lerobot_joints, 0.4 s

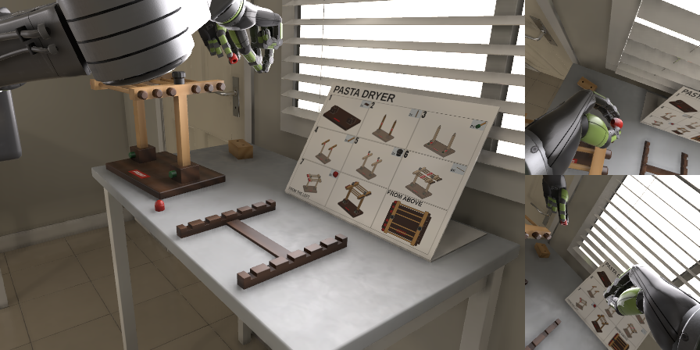R joints 110 71 -91 124 66 -52 45, 505 -219 331, 39 14 -91, 86 31 41, 0, tips 15 46 123, 23 51 126, 5 49 124, -10 43 56, -22 42 51. L joints 101 25 -78 59 91 -82 88, 644 101 327, -7 -71 -70, -70 -47 54, 13, tips 14 -33 124, 25 -61 125, 7 -60 125, -10 -43 56, -22 -42 51. Torso joints 464. Base. Camera 24 -893 401, 56 77 -33, 81 -59 0
{"right_j1.pos": 110.0, "right_j2.pos": 71.2, "right_j3.pos": -90.8, "right_j4.pos": 123.6, "right_j5.pos": 66.2, "right_j6.pos": -51.7, "right_j7.pos": 44.6, "right_grip.pos": 0, "right_thumb_x.pos": 14.9, "right_thumb_y.pos": 46.1, "right_thumb_z.pos": 122.8, "right_index_x.pos": 23.2, "right_index_y.pos": 51.1, "right_index_z.pos": 125.7, "right_middle_x.pos": 4.7, "right_middle_y.pos": 48.5, "right_middle_z.pos": 124.1, "right_ring_x.pos": -10.2, "right_ring_y.pos": 43.5, "right_ring_z.pos": 55.9, "right_little_x.pos": -21.8, "right_little_y.pos": 42.0, "right_little_z.pos": 51.2, "left_j1.pos": 100.7, "left_j2.pos": 25.4, "left_j3.pos": -77.9, "left_j4.pos": 59.1, "left_j5.pos": 91.3, "left_j6.pos": -81.8, "left_j7.pos": 88.2, "left_grip.pos": 13, "left_thumb_x.pos": 14.1, "left_thumb_y.pos": -32.9, "left_thumb_z.pos": 123.7, "left_index_x.pos": 24.5, "left_index_y.pos": -60.7, "left_index_z.pos": 125.1, "left_middle_x.pos": 6.7, "left_middle_y.pos": -60.2, "left_middle_z.pos": 125.3, "left_ring_x.pos": -10.0, "left_ring_y.pos": -42.9, "left_ring_z.pos": 55.9, "left_little_x.pos": -22.0, "left_little_y.pos": -41.6, "left_little_z.pos": 50.7, "t1.pos": 464.2, "forward.pos": 0.0, "left.pos": 0.0, "turn_left.pos": 0.0}

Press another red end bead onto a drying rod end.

{"right_j1.pos": 110.2, "right_j2.pos": 72.1, "right_j3.pos": -90.7, "right_j4.pos": 124.2, "right_j5.pos": 66.5, "right_j6.pos": -51.6, "right_j7.pos": 44.3, "right_grip.pos": 0, "right_thumb_x.pos": 17.3, "right_thumb_y.pos": 61.0, "right_thumb_z.pos": 116.1, "right_index_x.pos": 21.3, "right_index_y.pos": 40.8, "right_index_z.pos": 121.3, "right_middle_x.pos": 5.2, "right_middle_y.pos": 41.5, "right_middle_z.pos": 120.1, "right_ring_x.pos": -10.3, "right_ring_y.pos": 43.1, "right_ring_z.pos": 55.7, "right_little_x.pos": -21.4, "right_little_y.pos": 42.0, "right_little_z.pos": 51.4, "left_j1.pos": 100.9, "left_j2.pos": 25.6, "left_j3.pos": -78.0, "left_j4.pos": 60.2, "left_j5.pos": 91.2, "left_j6.pos": -81.9, "left_j7.pos": 89.1, "left_grip.pos": 0, "left_thumb_x.pos": 16.1, "left_thumb_y.pos": -47.9, "left_thumb_z.pos": 118.7, "left_index_x.pos": 21.8, "left_index_y.pos": -52.1, "left_index_z.pos": 122.1, "left_middle_x.pos": 6.5, "left_middle_y.pos": -51.8, "left_middle_z.pos": 122.0, "left_ring_x.pos": -10.1, "left_ring_y.pos": -43.2, "left_ring_z.pos": 55.8, "left_little_x.pos": -21.7, "left_little_y.pos": -41.6, "left_little_z.pos": 50.7, "t1.pos": 464.1, "forward.pos": 25.2, "left.pos": 23.6, "turn_left.pos": 0.0}
